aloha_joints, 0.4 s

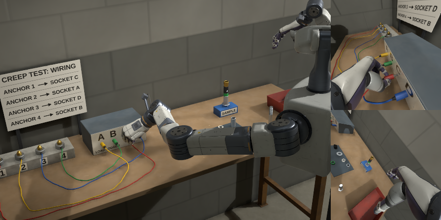R joints 14 85 40 113 92 -107 21, 368 -459 359, 0 0 -100, 100 0 0, 96, tips 15 -12 123, 21 106 124, 4 106 125, -13 107 122, -28 104 102. L joints 77 22 -84 63 33 -75 125, 783 192 58, 46 -20 -87, -41 -91 0, 1, tips 15 -36 123, 16 -59 125, 7 -45 63, -10 -43 56, -22 -41 51. Torso joints 654. Base. Camera -395 1374 1022, 57 -69 -45, -79 -61 -4
[1.350, 0.387, -1.463, 1.102, 0.580, -1.307, 2.179, 0.01, 0.015, -0.036, 0.123, 0.016, -0.059, 0.125, 0.007, -0.045, 0.063, -0.010, -0.043, 0.056, -0.022, -0.041, 0.051, 0.239, 1.483, 0.706, 1.978, 1.614, -1.875, 0.366, 1.00, 0.015, -0.012, 0.123, 0.021, 0.106, 0.124, 0.004, 0.106, 0.125, -0.013, 0.107, 0.122, -0.028, 0.104, 0.102, 0.654, 0.000, 0.000, 0.000]

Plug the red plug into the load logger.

[1.352, 0.366, -1.461, 1.072, 0.581, -1.297, 2.170, 0.00, 0.020, -0.069, 0.107, 0.023, -0.025, 0.107, 0.007, -0.045, 0.063, -0.010, -0.043, 0.056, -0.021, -0.041, 0.052, 0.238, 1.482, 0.705, 1.976, 1.613, -1.875, 0.364, 1.00, 0.015, -0.012, 0.123, 0.021, 0.106, 0.124, 0.004, 0.106, 0.125, -0.013, 0.107, 0.122, -0.028, 0.104, 0.102, 0.654, 0.000, 0.000, 0.000]
